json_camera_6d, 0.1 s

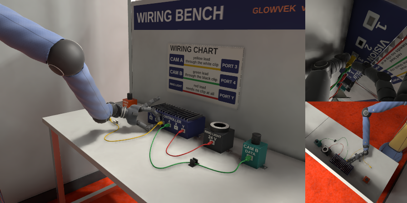R 27 104 1326, 94 24 26, 19 -96 21, 67, tips 0 -26 181, 15 127 155, -15 0 168. Base. Camera 518, 1 -96 -28
{"arm": {"position": [0.027, 0.104, 1.326], "rotation": [-0.294, 0.145, 0.945, 0.188, -0.960, 0.206], "gripper": 0.067, "thumb": [0.000, -0.026, 0.181], "index": [0.015, 0.127, 0.155], "middle": [-0.015, 0.000, 0.168]}, "base": [0.000, 0.000, 0.000]}

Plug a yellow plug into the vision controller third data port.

{"arm": {"position": [0.028, 0.105, 1.325], "rotation": [-0.326, 0.201, 0.924, 0.137, -0.957, 0.256], "gripper": 0.051, "thumb": [0.000, -0.018, 0.178], "index": [0.015, 0.127, 0.155], "middle": [-0.015, -0.009, 0.164]}, "base": [0.000, 0.000, 0.001]}
